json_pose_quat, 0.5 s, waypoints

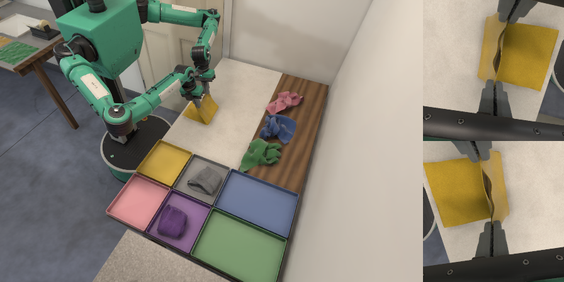R 561 -25 113, 23 12 -97, 97 0 23, 2. L 560 83 119, 23 -12 -97, -97 -1 -23, 2. Base. Camera 1021 -842 1013, -26 56 -79, 91 42 0
{"right": {"position": [0.561, -0.025, 0.113], "rotation": [0.041, 0.694, 0.707, 0.126], "gripper": 0.002}, "left": {"position": [0.560, 0.083, 0.119], "rotation": [0.039, -0.700, 0.703, -0.124], "gripper": 0.002}, "base": [0.000, 0.000, 0.000]}

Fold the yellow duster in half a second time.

{"right": {"position": [0.537, -0.022, 0.120], "rotation": [0.100, 0.681, 0.702, 0.184], "gripper": 0.000}, "left": {"position": [0.532, 0.084, 0.126], "rotation": [0.097, -0.687, 0.697, -0.181], "gripper": 0.003}, "base": [0.000, 0.000, 0.001]}
